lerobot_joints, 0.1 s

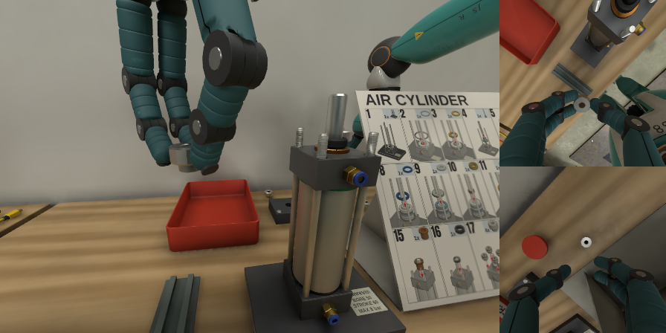R joints 100 59 -108 66 -64 70 -32, 564 -340 94, 0 0 -100, -61 -79 0, 33, tips 0 -26 145, 12 24 146, -12 24 146. L joints 105 40 -70 112 -74 92 -49, 330 7 218, 0 0 -100, -81 -59 0, 16, tips 0 18 145, 12 -15 147, -12 -16 146. Torso joints 488. Base. Head -9 17. Camera 200 -14 241, 94 -14 -30, -15 -99 0
{"right_j1.pos": 100.4, "right_j2.pos": 59.4, "right_j3.pos": -108.4, "right_j4.pos": 66.4, "right_j5.pos": -64.2, "right_j6.pos": 70.5, "right_j7.pos": -32.2, "right_grip.pos": 26, "right_thumb_x.pos": 0.0, "right_thumb_y.pos": -25.7, "right_thumb_z.pos": 145.4, "right_index_x.pos": 11.5, "right_index_y.pos": 24.2, "right_index_z.pos": 146.5, "right_middle_x.pos": -11.5, "right_middle_y.pos": 24.1, "right_middle_z.pos": 146.4, "left_j1.pos": 105.4, "left_j2.pos": 40.2, "left_j3.pos": -69.6, "left_j4.pos": 112.2, "left_j5.pos": -74.1, "left_j6.pos": 91.7, "left_j7.pos": -48.9, "left_grip.pos": 13, "left_thumb_x.pos": 0.0, "left_thumb_y.pos": 18.1, "left_thumb_z.pos": 145.1, "left_index_x.pos": 11.5, "left_index_y.pos": -14.7, "left_index_z.pos": 146.9, "left_middle_x.pos": -11.5, "left_middle_y.pos": -15.9, "left_middle_z.pos": 146.4, "t1.pos": 487.6, "forward.pos": 0.0, "left.pos": 0.0, "turn_left.pos": 0.0, "pan.pos": -8.7, "tilt.pos": 17.2}

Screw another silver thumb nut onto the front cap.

{"right_j1.pos": 100.4, "right_j2.pos": 59.4, "right_j3.pos": -108.4, "right_j4.pos": 66.4, "right_j5.pos": -64.2, "right_j6.pos": 70.5, "right_j7.pos": -32.3, "right_grip.pos": 26, "right_thumb_x.pos": 0.0, "right_thumb_y.pos": -25.8, "right_thumb_z.pos": 145.0, "right_index_x.pos": 11.5, "right_index_y.pos": 24.4, "right_index_z.pos": 146.3, "right_middle_x.pos": -11.5, "right_middle_y.pos": 24.5, "right_middle_z.pos": 146.5, "left_j1.pos": 108.5, "left_j2.pos": 34.4, "left_j3.pos": -67.2, "left_j4.pos": 101.1, "left_j5.pos": -72.8, "left_j6.pos": 95.9, "left_j7.pos": -65.6, "left_grip.pos": 1, "left_thumb_x.pos": 0.0, "left_thumb_y.pos": 9.8, "left_thumb_z.pos": 142.2, "left_index_x.pos": 11.5, "left_index_y.pos": -7.8, "left_index_z.pos": 144.7, "left_middle_x.pos": -11.5, "left_middle_y.pos": -10.6, "left_middle_z.pos": 144.9, "t1.pos": 487.6, "forward.pos": -0.1, "left.pos": 0.0, "turn_left.pos": 0.0, "pan.pos": -8.7, "tilt.pos": 17.2}
